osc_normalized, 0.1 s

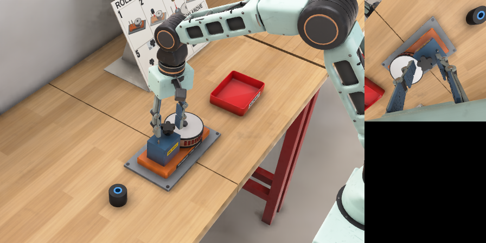R 552 68 989, 0 0 -100, 41 91 0, 53. Base. Camera 27 882 1890, 38 -64 -67, -83 -56 7

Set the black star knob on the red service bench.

[0.000, 0.000, 0.000, 0.000, 0.001, -0.312, 0.23, 0.000, 0.000, 0.000]
